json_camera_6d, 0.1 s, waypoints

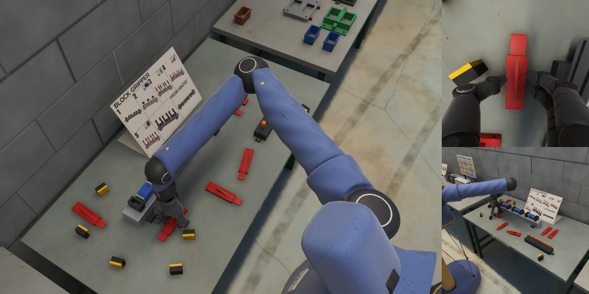R -188 290 1450, 0 59 81, -87 -41 29, 34, tips 0 -28 176, 15 29 178, -15 29 178. Base. Camera 1379, 0 -57 -82
{"arm": {"position": [-0.188, 0.290, 1.450], "rotation": [-0.499, 0.699, -0.511, -0.866, -0.405, 0.292], "gripper": 0.034, "thumb": [0.000, -0.028, 0.176], "index": [0.015, 0.029, 0.178], "middle": [-0.015, 0.029, 0.178]}, "base": [0.000, 0.000, 0.000]}

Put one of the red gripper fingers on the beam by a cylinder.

{"arm": {"position": [-0.187, 0.251, 1.389], "rotation": [-0.475, 0.500, -0.724, -0.868, -0.402, 0.292], "gripper": 0.019, "thumb": [0.000, 0.000, 0.164], "index": [0.015, 0.006, 0.170], "middle": [-0.015, 0.006, 0.170]}, "base": [0.000, 0.001, -0.001]}
